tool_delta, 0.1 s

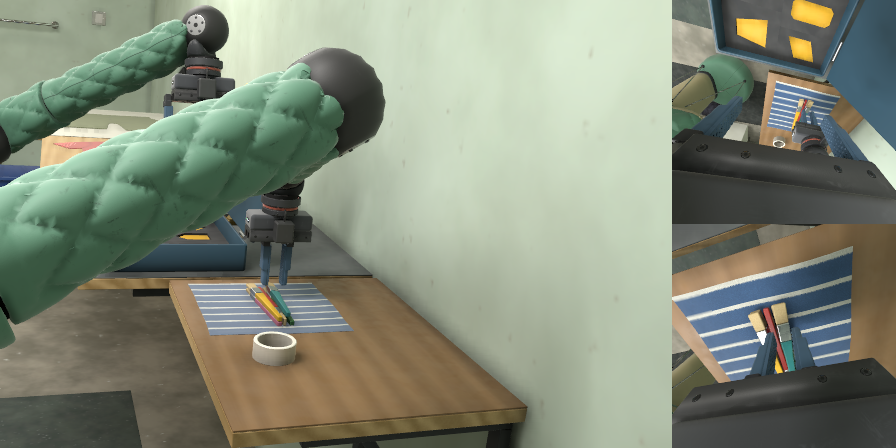R -65 436 1304, 0 100 0, 95 0 32, 23. L -228 224 1416, 7 98 -20, 94 0 33, 110. Camera 476, 3 24 97, 99 -11 0

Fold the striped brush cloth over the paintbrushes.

R500500496500500500500 L500500500
